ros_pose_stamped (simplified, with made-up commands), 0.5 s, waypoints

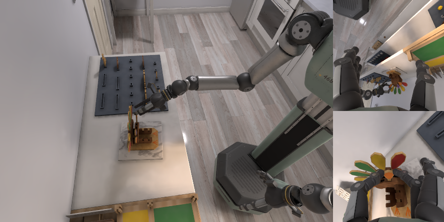R 698 -483 147, 93 -11 -35, -34 -59 -73, 18, tips 0 -19 145, 23 78 145, 0 17 146, -23 81 144. L 504 84 184, 10 -41 -91, 97 24 0, 126, tips 0 76 145, 23 -74 147, 0 -74 147, -23 -74 147. Base. Camera 909 57 954, -34 -48 -81, -85 53 4
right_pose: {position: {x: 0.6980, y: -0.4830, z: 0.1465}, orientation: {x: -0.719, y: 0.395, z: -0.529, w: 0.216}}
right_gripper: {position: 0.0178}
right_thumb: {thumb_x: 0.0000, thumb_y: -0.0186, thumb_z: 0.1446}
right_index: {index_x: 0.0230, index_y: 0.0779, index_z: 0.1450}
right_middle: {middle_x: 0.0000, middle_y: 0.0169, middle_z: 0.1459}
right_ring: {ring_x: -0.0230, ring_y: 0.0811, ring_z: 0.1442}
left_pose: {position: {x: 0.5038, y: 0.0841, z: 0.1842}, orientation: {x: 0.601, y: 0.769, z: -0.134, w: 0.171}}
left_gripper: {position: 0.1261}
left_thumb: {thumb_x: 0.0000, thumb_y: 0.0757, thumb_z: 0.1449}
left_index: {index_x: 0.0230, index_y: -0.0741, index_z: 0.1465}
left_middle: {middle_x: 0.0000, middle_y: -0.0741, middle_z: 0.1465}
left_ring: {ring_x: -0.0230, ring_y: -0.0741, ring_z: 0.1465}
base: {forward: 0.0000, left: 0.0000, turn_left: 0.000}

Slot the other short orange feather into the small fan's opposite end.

right_pose: {position: {x: 0.7006, y: -0.4772, z: 0.1403}, orientation: {x: -0.719, y: 0.395, z: -0.529, w: 0.216}}
right_gripper: {position: 0.0029}
right_thumb: {thumb_x: 0.0000, thumb_y: -0.0129, thumb_z: 0.1427}
right_index: {index_x: 0.0230, index_y: 0.0785, index_z: 0.1442}
right_middle: {middle_x: 0.0000, middle_y: 0.0083, middle_z: 0.1431}
right_ring: {ring_x: -0.0230, ring_y: 0.0811, ring_z: 0.1443}
left_pose: {position: {x: 0.5035, y: 0.0833, z: 0.1844}, orientation: {x: 0.601, y: 0.769, z: -0.134, w: 0.171}}
base: {forward: -0.0005, left: 0.0010, turn_left: 0.000}
